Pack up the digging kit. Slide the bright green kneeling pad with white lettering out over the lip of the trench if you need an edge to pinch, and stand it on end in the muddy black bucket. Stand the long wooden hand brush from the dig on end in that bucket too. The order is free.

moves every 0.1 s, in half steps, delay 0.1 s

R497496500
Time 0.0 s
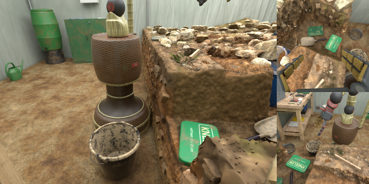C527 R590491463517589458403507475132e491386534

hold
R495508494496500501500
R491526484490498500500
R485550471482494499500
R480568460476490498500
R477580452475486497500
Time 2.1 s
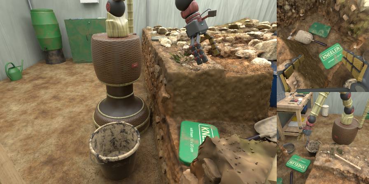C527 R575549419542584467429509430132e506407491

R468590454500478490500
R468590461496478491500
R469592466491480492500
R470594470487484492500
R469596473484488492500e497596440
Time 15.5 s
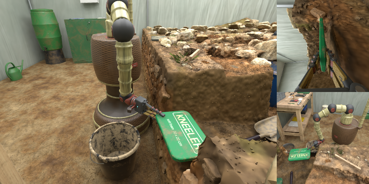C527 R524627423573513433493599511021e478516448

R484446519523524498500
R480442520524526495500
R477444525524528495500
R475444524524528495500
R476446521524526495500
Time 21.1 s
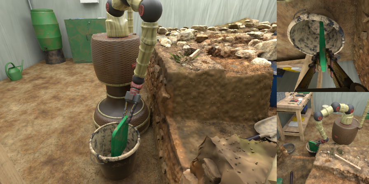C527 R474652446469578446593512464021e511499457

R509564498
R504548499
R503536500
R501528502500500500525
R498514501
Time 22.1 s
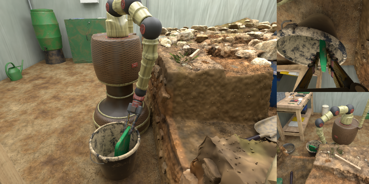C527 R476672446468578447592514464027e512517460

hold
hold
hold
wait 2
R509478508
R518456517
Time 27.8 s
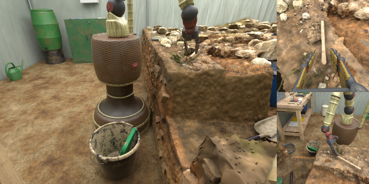C527 R587557517533578554585501448054e521410508

R510544520
R506538515
R506530511
R502514506
R498502501
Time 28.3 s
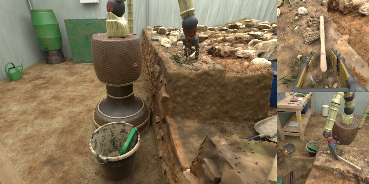C527 R590568521533577554585500447054e529419507

R497502502500502500460
R497500502501500502460
R497500502501500502460
hold
R495502504501500502460
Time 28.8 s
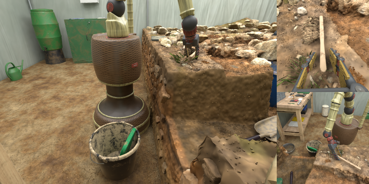C527 R591568521534578553585499447048e529419507

R494502502501500502460
R494500502501500502464
hold
hold
hold
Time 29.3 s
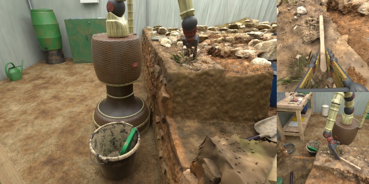C527 R591568521534578553585500447022e529419507

R492486503
R488464504
R484438505
R484418502
R484420502
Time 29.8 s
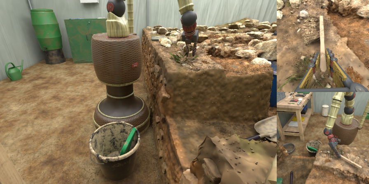C527 R589560522534578553585500447021e525414510

R488438501
R493462500
R497482500
hold
hold
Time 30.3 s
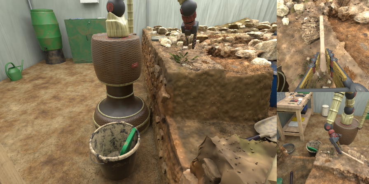C527 R587549522533578553585500447021e518405514

hold
R496494501
R494494502
hold
hold
hold
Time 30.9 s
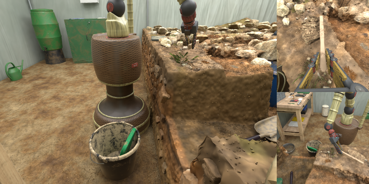C527 R586549523533578553585500447021e517405514

R487492482502506496500
R473484461501514494500
R457472440499522496500
R449464426498528497500
R446462418496530498500
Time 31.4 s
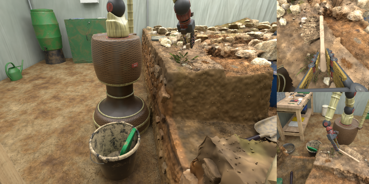C527 R580546513542577548578498437021e511402512

R445460414497532500500
R445462411496532501500
R446466408496532501500
R446472405496532501500
R445478404496534501500
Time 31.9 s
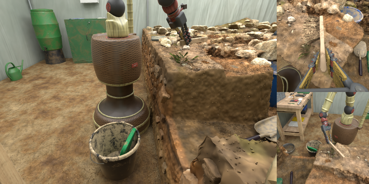C527 R566537490554578531556494417021e494394510

R445484404494534499500e462490486
R443490405493532500500e466492485
R439494406491532502500e468494487
R434496409490532503500e468496491
R429494413486532505500e469494499
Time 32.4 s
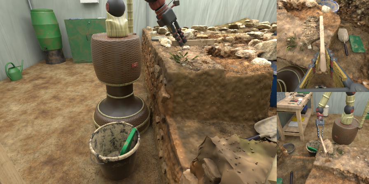C527 R551535465560580509529489405021e483391508

R424494417483530508500e471492505
R421492422482530509500e473490511
R416492428481530512500e474490515
R411490435480528517500e477490520
R410490440481526522500e481490522
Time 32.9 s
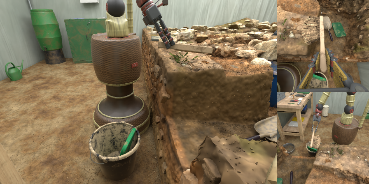C527 R530534445551584481504476403021e474389511

R409492449481524524500e486492518
R409498456483522528500
R408502464486518531500
R410510470490516533500
R414522480491514534500
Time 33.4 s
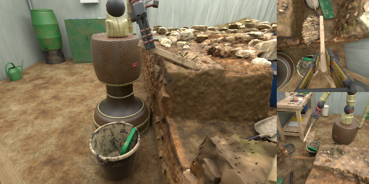C527 R506534433524589461494462408021e470386515

R418534487494510535500
R422548499498506537500e525522456
R424562510502504539500
R431576522502500539500
R438582524502496536500
